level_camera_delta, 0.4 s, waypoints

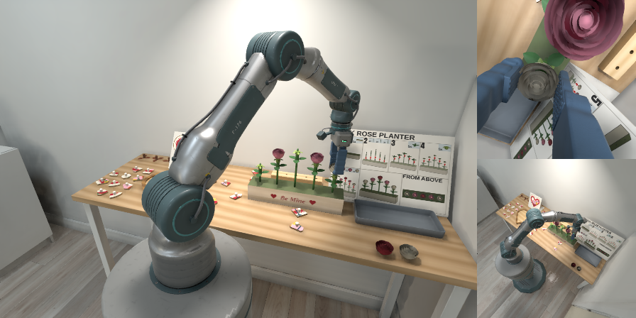R 354 429 859, 0 100 0, 6 0 100, 42. Base. Camera 600, -1 41 91, 100 2 0

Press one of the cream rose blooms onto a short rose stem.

R500503500500500500490
